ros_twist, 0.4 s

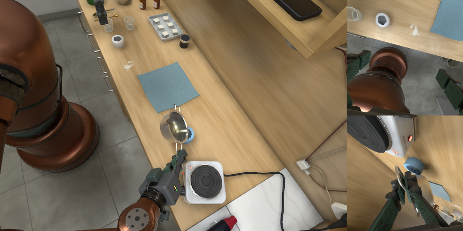R 568 -638 851, 73 44 -53, -67 32 -67, 3. L 501 -101 1030, 0 0 -100, 0 -100 0, 138. Camera 427 -725 1438, 28 35 -89, 89 -45 10

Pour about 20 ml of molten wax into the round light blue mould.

right_twist: {linear: {x: -0.017, y: 0.011, z: 0.005}, angular: {x: -0.22, y: -0.46, z: -0.01}}
right_gripper: {position: 0.000}
left_twist: {linear: {x: 0.000, y: 0.000, z: 0.000}, angular: {x: 0.00, y: 0.00, z: 0.00}}
left_gripper: {position: 0.138}
